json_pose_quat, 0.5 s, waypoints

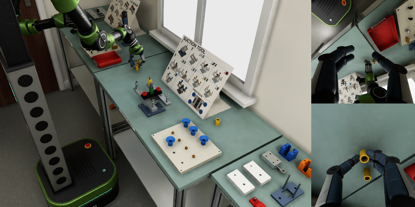R 548 40 32, 0 0 -100, -70 71 0, 11, tips 0 -14 145, 12 15 147, -12 13 146. L 319 165 187, 26 -6 -96, 68 72 14, 42, tips 0 30 145, 12 -29 146, -12 -29 146. Base. Camera -211 -1302 970, 43 64 -63, 83 -56 -1
{"right": {"position": [0.548, 0.040, 0.032], "rotation": [0.001, 0.381, -0.925, 0.002], "gripper": 0.011, "thumb": [0.000, -0.014, 0.145], "index": [0.012, 0.015, 0.147], "middle": [-0.012, 0.013, 0.146]}, "left": {"position": [0.319, 0.165, 0.187], "rotation": [0.130, 0.377, 0.917, 0.023], "gripper": 0.042, "thumb": [0.000, 0.030, 0.145], "index": [0.012, -0.029, 0.146], "middle": [-0.012, -0.029, 0.146]}, "base": [0.000, 0.000, 0.000]}

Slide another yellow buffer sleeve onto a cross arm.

{"right": {"position": [0.543, 0.030, 0.061], "gripper": 0.000, "thumb": [0.000, -0.005, 0.142], "index": [0.012, 0.007, 0.144], "middle": [-0.012, 0.008, 0.144]}, "left": {"rotation": [0.131, 0.377, 0.917, 0.023], "index": [0.012, -0.028, 0.146], "middle": [-0.012, -0.028, 0.146]}}
